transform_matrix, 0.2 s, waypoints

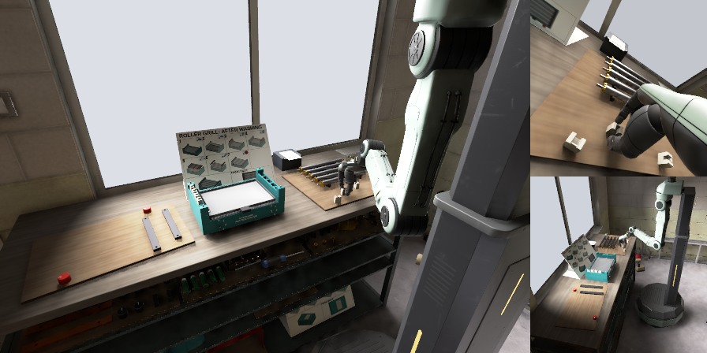R 509 -155 36, 0 0 -100, 98 -20 0, 16, tips 19 31 148, 20 79 150, 8 53 89, -13 49 79. Base. Camera -350 574 633, 83 -34 -44, -38 -92 -1
matrix: 0.198 0.980 0.003 0.509 0.980 -0.198 0.002 -0.155 0.002 0.003 -1.000 0.036; gripper: 0.016; thumb: 0.019 0.031 0.148; index: 0.020 0.079 0.150; middle: 0.008 0.053 0.089; ring: -0.013 0.049 0.079
base: 0.000 0.000 0.000

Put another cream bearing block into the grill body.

gripper: 0.011; thumb: 0.019 0.034 0.149; index: 0.021 0.074 0.150; middle: 0.008 0.052 0.089; ring: -0.013 0.048 0.079
